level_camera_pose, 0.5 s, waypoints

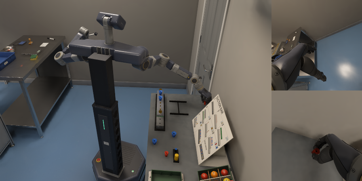R 566 1131 1474, 0 100 0, 90 0 -43, 14, tips 16 31 124, 23 60 125, 6 61 125, -10 40 62, -21 39 55. L -471 838 1956, 0 100 0, 24 0 -97, 96, tips 15 12 123, 21 -106 124, 4 -106 125, -13 -107 122, -28 -104 102. Base. Camera 2023, -1 56 83, 100 2 0
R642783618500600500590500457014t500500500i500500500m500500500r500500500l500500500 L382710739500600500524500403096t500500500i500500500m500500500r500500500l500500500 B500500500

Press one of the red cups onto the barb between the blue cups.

R641762619500600500590500457000t500507498i499497499m500496499r500500496l500501498 L382710739501600500524500403096
